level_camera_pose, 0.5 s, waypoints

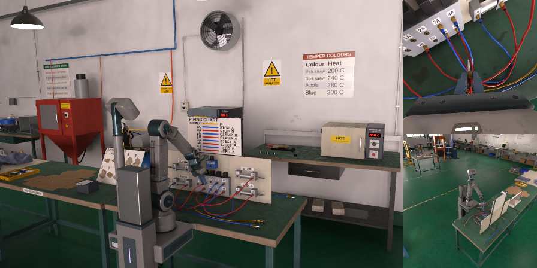R -2 635 2047, 34 90 26, 59 1 -81, 14. Base. Camera 1625, 0 16 99, 100 3 0
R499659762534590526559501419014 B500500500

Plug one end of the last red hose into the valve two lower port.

R498677787527588540582501443000
